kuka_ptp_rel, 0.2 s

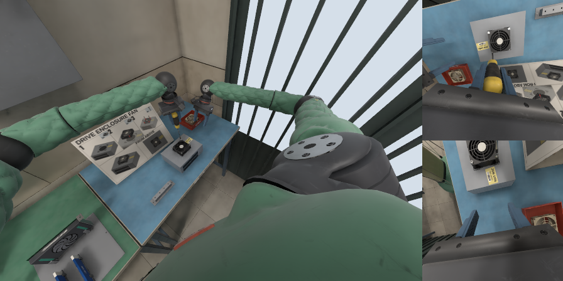R joints 38 64 -46 105 93 -82 -76, 680 -401 164, -11 41 -91, 96 28 1, 66. L joints 80 5 -88 94 80 -91 -98, 671 -249 264, 0 -1 -100, 11 99 -1, 29. Torso joints 874. Base. Head -38 50. Camera 126 -55 768, 50 -39 -77, -62 -79 0

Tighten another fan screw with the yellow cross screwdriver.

R: PTP_REL {A1 0.14, A2 0.07, A3 0.08, A4 0.13, A5 0.12, A6 -0.17, A7 0.13}
L: PTP_REL {A1 -0.57, A2 0.09, A3 0.99, A4 0.02, A5 -0.37, A6 -0.57, A7 22.22}
L: GRIP(0.0)
SET_torso({t1 -2.8})
